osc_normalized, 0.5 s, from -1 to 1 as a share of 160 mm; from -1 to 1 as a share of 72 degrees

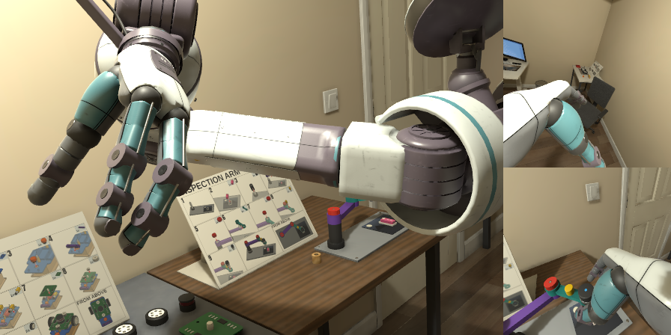R 646 -349 139, 34 54 -77, 84 -54 -1, 42, tips 22 15 154, 22 101 154, 9 54 91. L -49 818 583, -8 71 -70, 99 10 0, 119, tips 21 14 152, 30 -130 154, 6 -130 154. Base. Camera -489 946 720, 79 -55 -27, -59 -80 -10

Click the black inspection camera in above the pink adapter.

[0.003, -0.072, -0.046, 0.000, 0.000, 0.000, 0.28, 0.000, 0.000, 0.000, 0.000, 0.000, 0.000, 0.000, 0.000, 0.000, 0.000, 0.000, 0.000, 0.000, 0.000, 0.000, -1.00, 0.000, 0.000, 0.000, 0.000, 0.000, 0.000, 0.000, 0.000, 0.000, 0.000, 0.000, 0.000]
